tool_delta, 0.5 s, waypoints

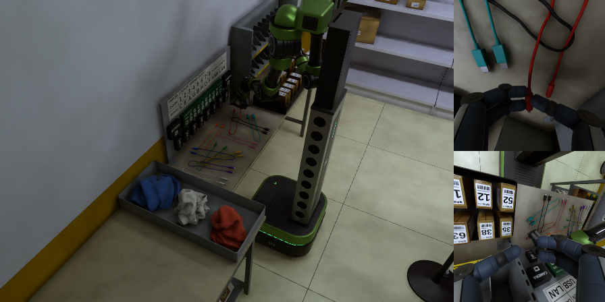R 324 1177 2114, -31 88 -36, -20 -43 -88, 22, tips 0 -20 130, 12 19 130, -12 19 130. L 100 1447 2039, 5 99 16, -100 4 7, 4, tips 0 10 127, 12 -11 130, -12 -10 131. Base. Camera 1490, 1 67 74, 100 -1 0

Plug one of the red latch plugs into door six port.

R500501500500500500501t500500500i500500500m500500500 L493456366518457503496t500492495i500507496m500509495 B500500500
